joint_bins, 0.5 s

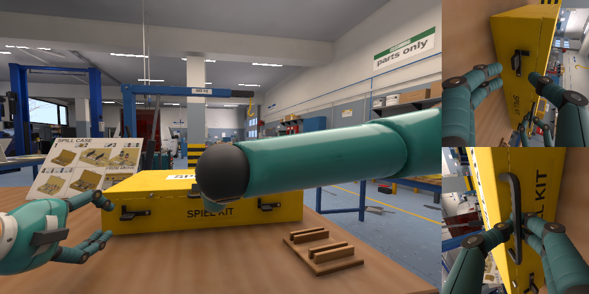R joints 78 37 -79 105 12 -82 -85, 588 -43 957, 88 0 -47, -47 1 -88, 0, tips 0 -5 144, 12 1 146, -12 2 145. L joints 68 71 -88 125 -12 -54 -75, 530 188 937, 90 -24 -37, 36 -10 93, 35, tips 0 26 145, 12 -26 147, -12 -25 146. Torso joints 484. Base. Head -8 3. Camera 198 -13 1109, 99 -14 -5, -14 -99 0

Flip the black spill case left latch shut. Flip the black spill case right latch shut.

128 128 128 133 128 123 129 66 128 102 133 128 154 132 128 152 132 128 128 128 128 128 128 128 71 128 128 128 128 128 128 128 128 128 128 128 128 128 128 128
